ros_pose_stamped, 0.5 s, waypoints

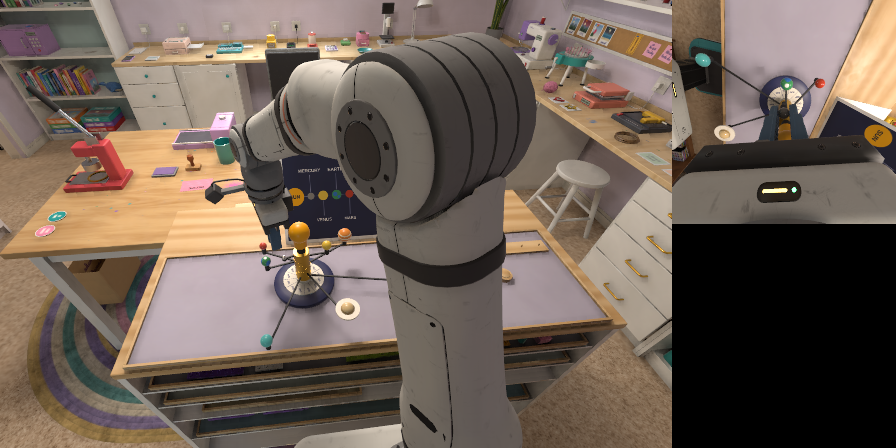R 487 215 183, 0 0 -100, 95 31 0, 14. Base. Camera 6 140 658, 73 -8 -67, -11 -99 0
pose: {position: {x: 0.4874, y: 0.2146, z: 0.1830}, orientation: {x: 0.587, y: 0.810, z: 0.001, w: 0.002}}
gripper: {position: 0.0145}
base: {forward: 0.0000, left: 0.0000, turn_left: 0.000}

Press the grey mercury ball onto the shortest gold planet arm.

pose: {position: {x: 0.4897, y: 0.2047, z: 0.1663}, orientation: {x: 0.587, y: 0.810, z: -0.001, w: 0.001}}
gripper: {position: 0.0096}
base: {forward: -0.0001, left: 0.0000, turn_left: 0.000}
